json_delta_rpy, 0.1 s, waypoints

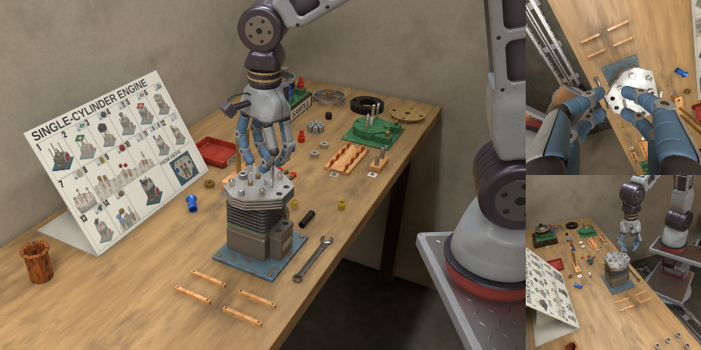R 703 -125 265, 0 0 -100, 60 -80 0, 22, tips 18 -19 146, 18 19 147, -18 19 146, -18 -19 147. Base. Camera 755 753 761, -5 -85 -52, -100 6 0

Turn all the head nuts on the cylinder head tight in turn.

{"arm": {"position": {"x": -1.8, "y": -0.8, "z": -4.0}, "rotation": {"roll": 0.1, "pitch": -0.2, "yaw": -33.8}, "thumb": {"thumb_x": 0.0, "thumb_y": -0.4, "thumb_z": 0.5}, "index": {"index_x": 0.0, "index_y": 0.4, "index_z": 0.1}, "middle": {"middle_x": 0.0, "middle_y": 0.2, "middle_z": 0.2}, "ring": {"ring_x": 0.0, "ring_y": -0.4, "ring_z": 0.1}}, "base": {"forward": 0.1, "left": 0.1, "turn_left": 0.0}}
